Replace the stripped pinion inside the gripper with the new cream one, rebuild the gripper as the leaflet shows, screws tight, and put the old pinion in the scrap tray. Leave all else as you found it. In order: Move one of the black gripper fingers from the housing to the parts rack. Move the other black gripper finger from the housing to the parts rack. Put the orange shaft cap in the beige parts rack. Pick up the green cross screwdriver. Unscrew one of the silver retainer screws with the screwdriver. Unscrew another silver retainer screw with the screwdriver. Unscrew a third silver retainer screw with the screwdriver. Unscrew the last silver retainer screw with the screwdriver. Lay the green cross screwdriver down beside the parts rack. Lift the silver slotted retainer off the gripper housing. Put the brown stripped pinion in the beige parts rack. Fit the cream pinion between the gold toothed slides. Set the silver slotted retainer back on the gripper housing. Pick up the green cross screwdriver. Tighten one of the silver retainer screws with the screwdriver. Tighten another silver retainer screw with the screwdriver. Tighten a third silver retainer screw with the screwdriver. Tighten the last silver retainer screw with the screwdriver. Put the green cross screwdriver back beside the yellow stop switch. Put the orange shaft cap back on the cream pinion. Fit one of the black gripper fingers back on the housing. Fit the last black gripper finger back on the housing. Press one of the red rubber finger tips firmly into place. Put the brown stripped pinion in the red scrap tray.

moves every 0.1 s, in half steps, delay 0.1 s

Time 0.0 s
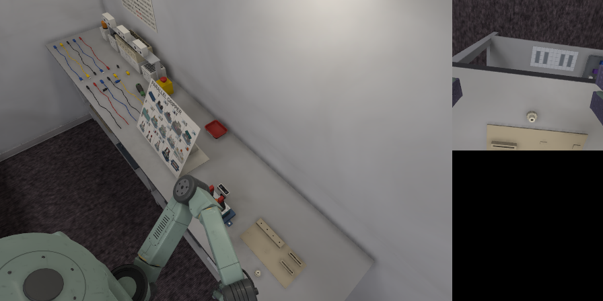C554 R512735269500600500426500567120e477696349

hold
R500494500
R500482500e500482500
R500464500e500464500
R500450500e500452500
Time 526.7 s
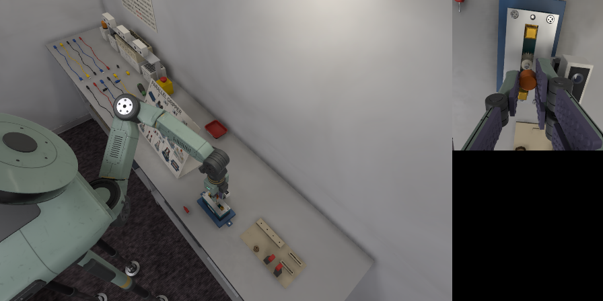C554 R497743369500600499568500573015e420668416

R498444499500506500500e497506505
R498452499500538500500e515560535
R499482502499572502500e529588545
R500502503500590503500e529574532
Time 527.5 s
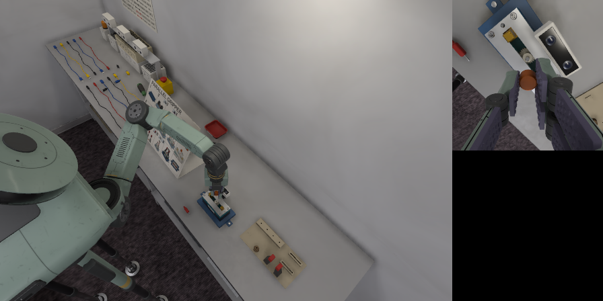C554 R497735369500600499600500497015e425684424

R500502500500592500500e511530508
R500500500501592498500
R500504500500586500500
R500522500500556500500
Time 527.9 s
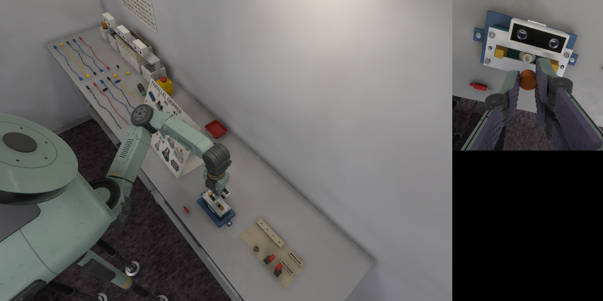C554 R497735369500600500577500436015e428691425

R500538500502522501500
R498530499
R500512500500500500500
hold
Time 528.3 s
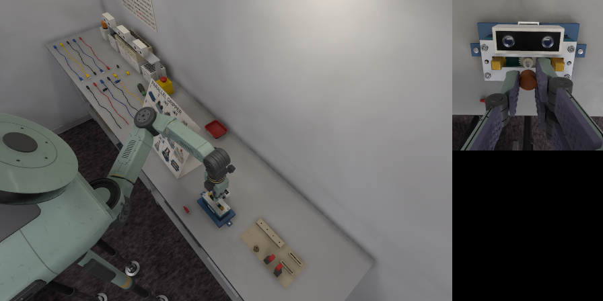C554 R497741369499600501565501424015e429696426

hold
R498518499500502500500
R498534499
R497540500500502500500
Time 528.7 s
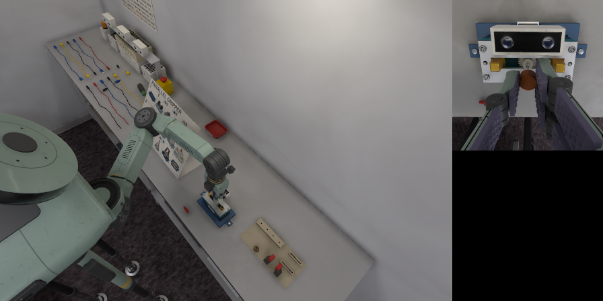C554 R497743369500600500564500423015e429696427

R499534502
R500522500
hold
hold
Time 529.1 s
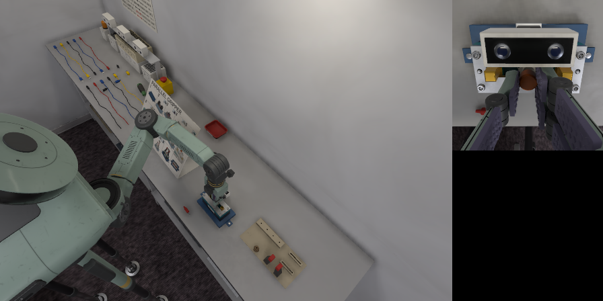C554 R497749369500600500564500423015e429700427

hold
R500502500
R500506500
R500508500
R500508500
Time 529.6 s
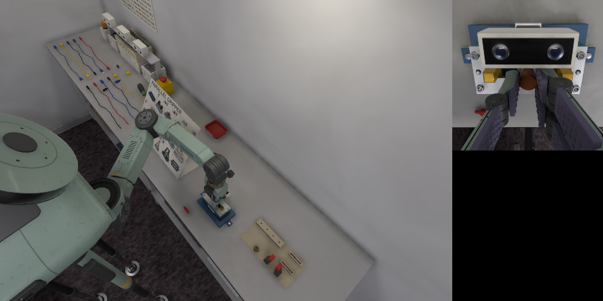C554 R497750369500600500564500423015e429700427

R500510500
R500510500e500512503
R500506500
hold
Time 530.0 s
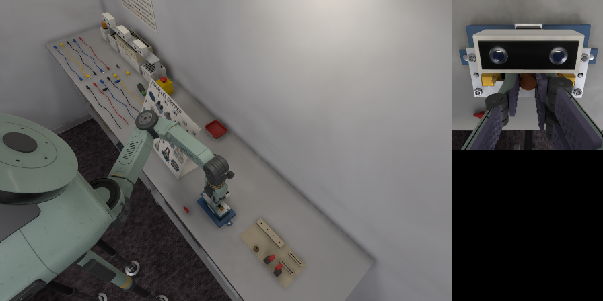C554 R497752369500600500564500423015e429701428

hold
R500504500
R500508500
R500510500
R500514500
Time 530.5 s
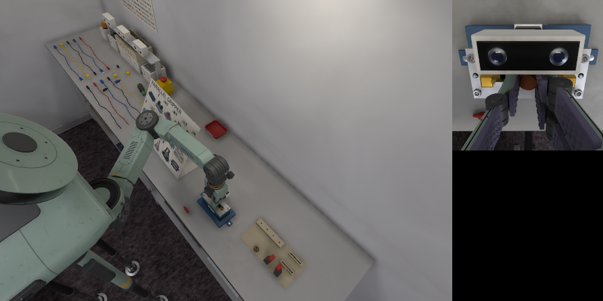C554 R497752369500600500564500423015e429702428

R500514500
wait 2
R500508500
R500504500
R500498500
R500494500
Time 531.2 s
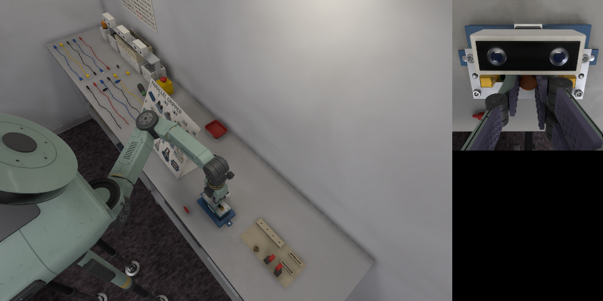C554 R497752369500600500564500423015e429702428

hold
R500494500
hold
hold
R500498500
R500500500
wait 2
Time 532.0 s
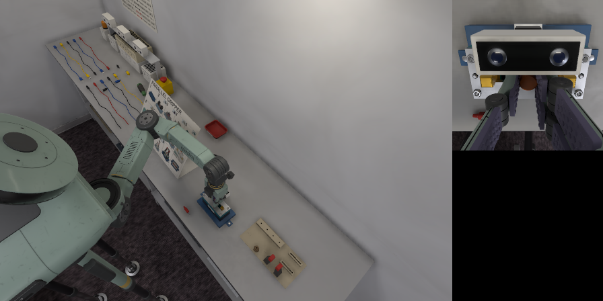C554 R497752369500600500564500423015e429702428

R500500500500502500518
hold
hold
hold
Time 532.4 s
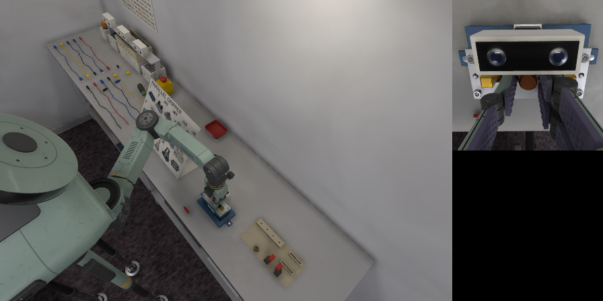C554 R497752369500600500563500423026e429702428

hold
hold
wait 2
R500476500
R500454500
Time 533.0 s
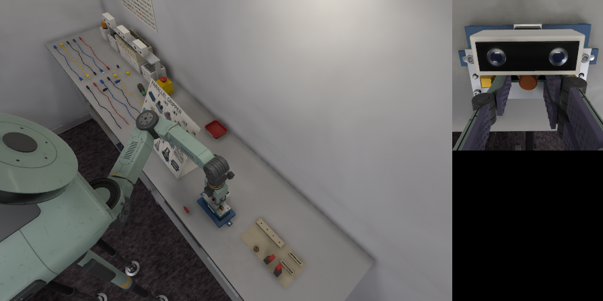C554 R497752369500600500563500423033e429702428

R500440500
R502442497500502500500
R510448490500508500500
R518456481500516500500
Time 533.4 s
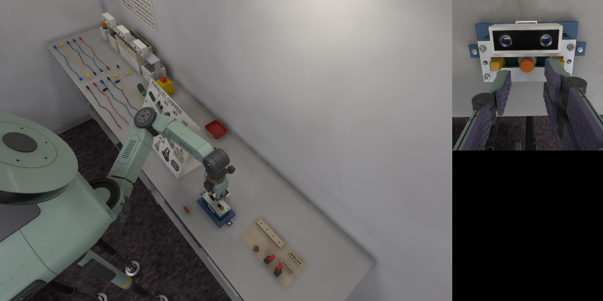C554 R497740369500600500562500422033e429696427

R530466468500526500500e536464477
R539476459500532500500e545460471
R543484452500536500500
R545490454500538500500
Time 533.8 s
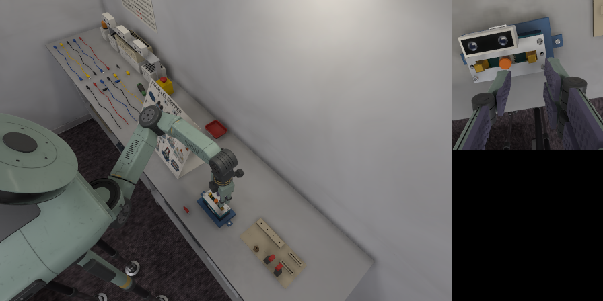C554 R504733362500600500546500411033e436689422

R545496454500538500500
R545498454498538499500
R545500451498538499500
R545502454501538498500
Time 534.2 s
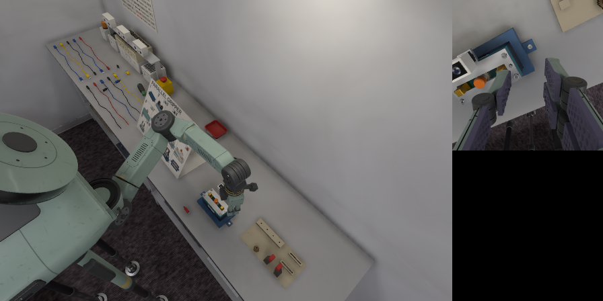C554 R513732352499600500520500402033e449689415

R546502452501538498500
R545500454498538499500
R543500452498538499500
R543500452501538498500
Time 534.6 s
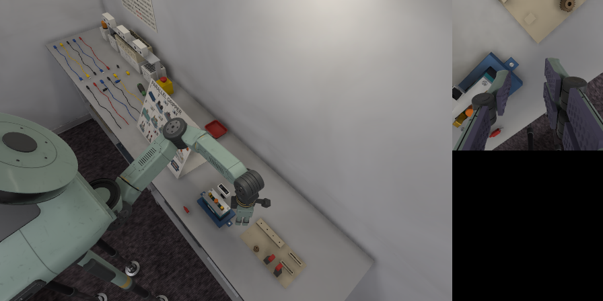C554 R522732342499600500492500400033e461690407

R543500452501538498500
R546500452498538499500
R545500454498538499500
R546500452498538499500
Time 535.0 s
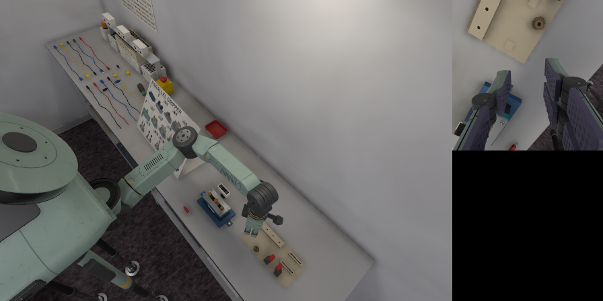C554 R532732332499600500465500406033e471691397

R545502451501538498500
R545504454501538498500
R545508454498538499500
R542510454498536499500
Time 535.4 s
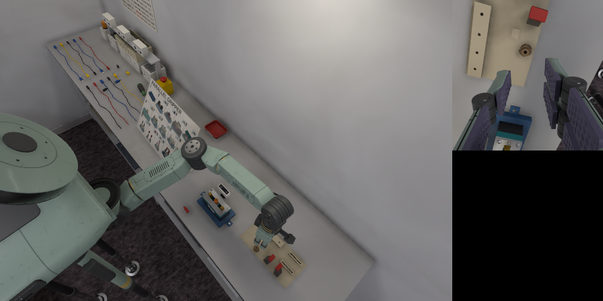C554 R541733322499600500440500420033e479692386

R537518462500532497500
R528524471501524498500
R517530483501514498500
R508536489498508499500
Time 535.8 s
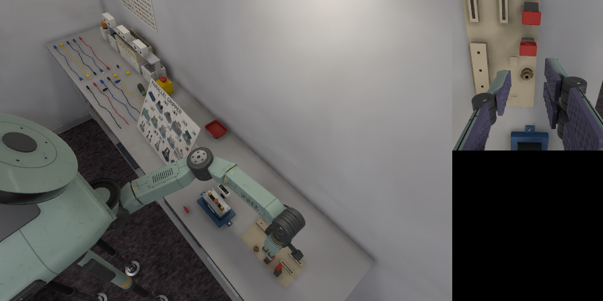C554 R548737314499600500425500434033e485695376

R502542497
R502542501
R500526500
R500508500
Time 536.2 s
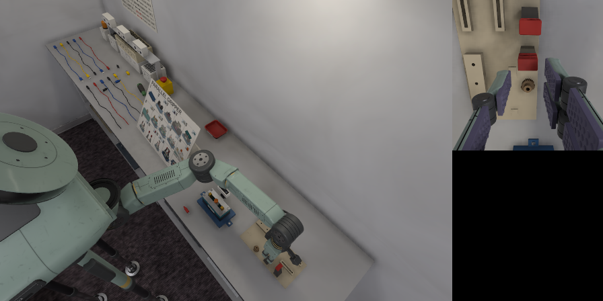C554 R549745313500600500424500435033e486699376

hold
hold
R499520502e502516504
R496540502500502500500e500524510
R498554503e499528512
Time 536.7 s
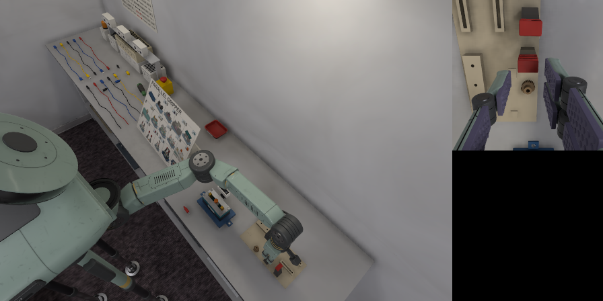C554 R549746313500600500424500435033e486701377

R499554502e503528507
R498558499e504532505
R500556500
R500554500
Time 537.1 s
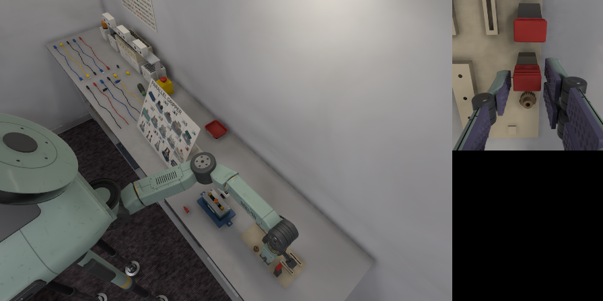C554 R548758314500600500423500436033e486707379

R500540500
R500524500
hold
hold
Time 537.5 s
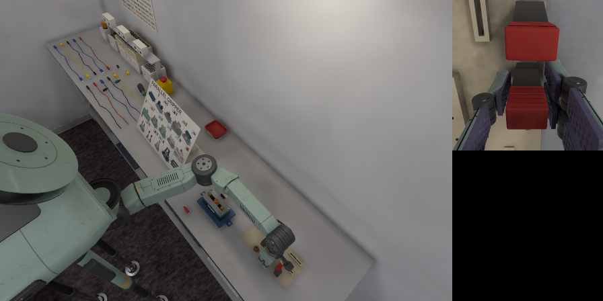C554 R548767314500600500423500436033e486711380

hold
R500498500500500500466
hold
R500500500
hold
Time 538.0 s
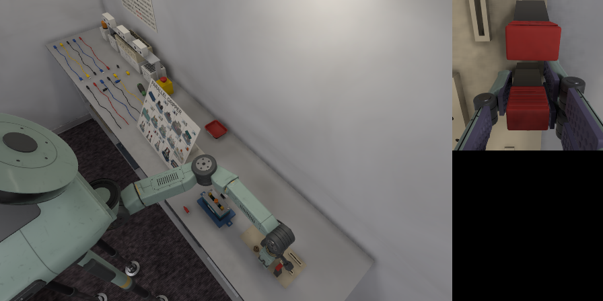C554 R548767314500600500423500436028e486711380

hold
hold
hold
hold
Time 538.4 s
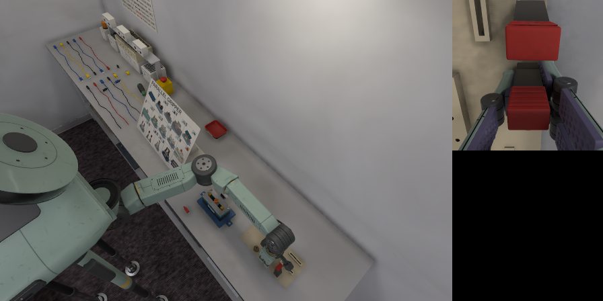C554 R548767314500600500423500436021e486711380

hold
hold
R500476500
R500448500
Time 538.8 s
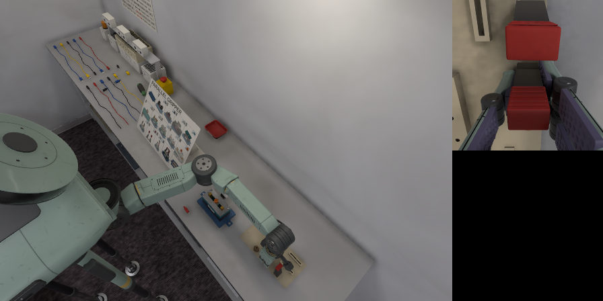C554 R548767314500600500423500436021e486711380

R500418500
R500404500
R496398502
R493406507
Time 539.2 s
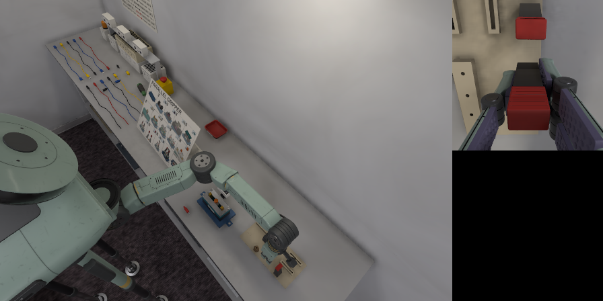C554 R548752314500600499423500436021e486703379

R483420517
R475434529
R461450541
R451464551502500501500e457462553
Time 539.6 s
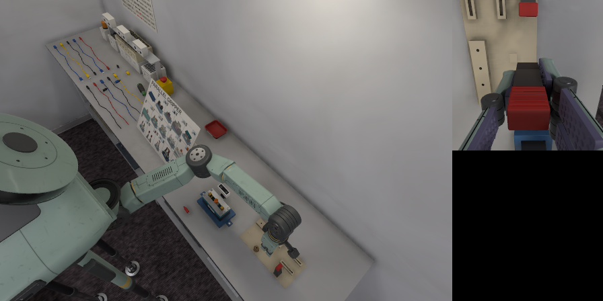C554 R545734317500600499423500436021e483695380

R446478560e451468563
R442490564e448484566
R435498571
R427500578
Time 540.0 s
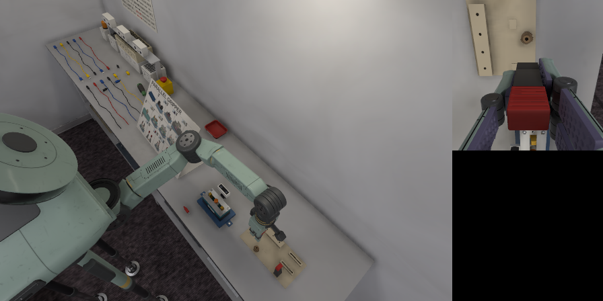C554 R534729329501600500423501436021e473689393

R426500580
R424500583
R424502583
R422502582e406500563
